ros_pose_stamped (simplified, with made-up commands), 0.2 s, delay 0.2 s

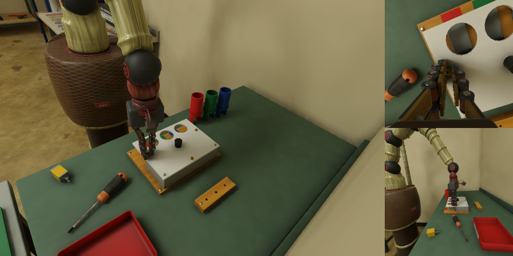R 568 105 84, -1 0 -100, 4 100 0, 9. Base. Camera 1033 9 581, -68 36 -64, 40 91 9
pose: {position: {x: 0.5684, y: 0.1055, z: 0.0839}, orientation: {x: -0.019, y: -1.000, z: 0.002, w: 0.003}}
gripper: {position: 0.0086}
base: {forward: 0.0000, left: 0.0000, turn_left: 0.000}

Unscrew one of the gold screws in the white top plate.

pose: {position: {x: 0.5693, y: 0.1040, z: 0.0852}, orientation: {x: -0.389, y: -0.921, z: 0.002, w: 0.004}}
gripper: {position: 0.0155}
base: {forward: 0.0003, left: -0.0001, turn_left: 0.000}
